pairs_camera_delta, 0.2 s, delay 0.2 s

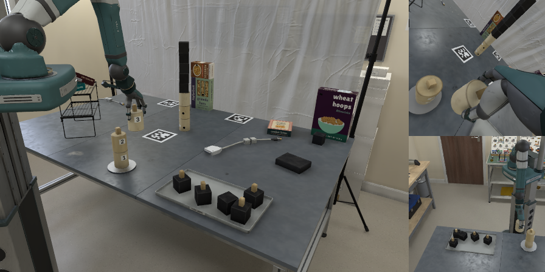R -313 -93 1335, -5 95 31, 42 -26 87, 64, tips 15 6 124, 22 85 125, 4 85 125. Base. Camera 730, 1 -92 -39

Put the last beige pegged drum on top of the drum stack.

position x=-69 y=-30 z=+18 rotation rx=+0.2 ry=-8.1 rz=-3.0 grip=-15 thumb thumb_x=+1 thumb_y=+16 thumb_z=+0 index index_x=-1 index_y=-11 index_z=-1 middle middle_x=+0 middle_y=-5 middle_z=-1 | base forward=+0 left=+0 turn_left=+0.0
